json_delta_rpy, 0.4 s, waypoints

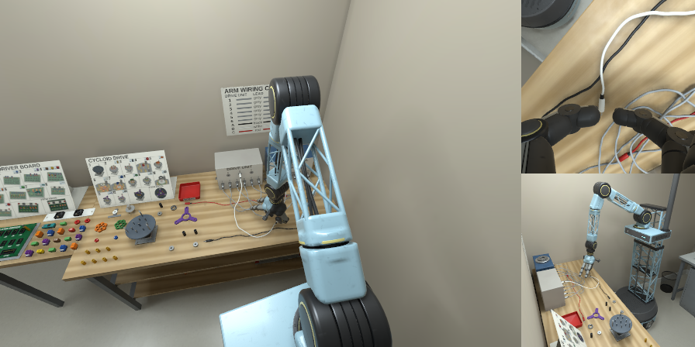R 618 -96 76, 10 -4 -99, 82 58 6, 15, tips 0 -22 157, 30 124 157, 0 16 159, -30 122 159. Base. Camera 17 178 1075, 67 -22 -71, -31 -95 0

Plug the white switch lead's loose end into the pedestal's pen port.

{"arm": {"position": {"x": 0.0, "y": -0.6, "z": -47.0}, "rotation": {"roll": 1.2, "pitch": -2.2, "yaw": 0.0}, "thumb": {"thumb_x": 0.0, "thumb_y": 1.3, "thumb_z": -0.4}, "index": {"index_x": 0.0, "index_y": 2.3, "index_z": -2.2}, "middle": {"middle_x": 0.0, "middle_y": 3.0, "middle_z": 1.0}, "ring": {"ring_x": 0.0, "ring_y": 2.4, "ring_z": -2.6}}, "base": {"forward": 0.1, "left": 0.0, "turn_left": 0.0}}
